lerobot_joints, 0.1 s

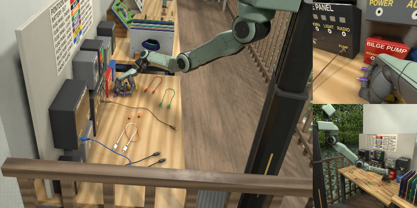R joints 34 43 36 47 -77 -50, 691 -199 5, -13 46 -88, 96 26 0, 0, tips 23 40 128, 25 67 130, 8 52 81, -13 49 72. Torso joints 613. Base. Camera 130 1264 964, 20 -82 -54, -96 -28 6
{"j1.pos": 33.9, "j2.pos": 43.3, "j3.pos": 35.9, "j4.pos": 46.5, "j5.pos": -76.5, "j6.pos": -49.9, "grip.pos": 0, "thumb_x.pos": 22.6, "thumb_y.pos": 40.1, "thumb_z.pos": 128.2, "index_x.pos": 24.6, "index_y.pos": 67.0, "index_z.pos": 130.4, "middle_x.pos": 8.3, "middle_y.pos": 51.6, "middle_z.pos": 81.1, "ring_x.pos": -13.3, "ring_y.pos": 48.7, "ring_z.pos": 72.3, "t1.pos": 613.5, "forward.pos": 0.0, "left.pos": 0.0, "turn_left.pos": 0.0}

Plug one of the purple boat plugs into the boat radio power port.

{"j1.pos": 34.1, "j2.pos": 40.3, "j3.pos": 45.2, "j4.pos": 45.4, "j5.pos": -80.1, "j6.pos": -44.2, "grip.pos": 0, "thumb_x.pos": 23.1, "thumb_y.pos": 45.6, "thumb_z.pos": 126.7, "index_x.pos": 25.6, "index_y.pos": 61.9, "index_z.pos": 128.9, "middle_x.pos": 8.3, "middle_y.pos": 51.5, "middle_z.pos": 78.3, "ring_x.pos": -13.3, "ring_y.pos": 49.8, "ring_z.pos": 69.3, "t1.pos": 613.6, "forward.pos": 0.0, "left.pos": 0.0, "turn_left.pos": 0.0}
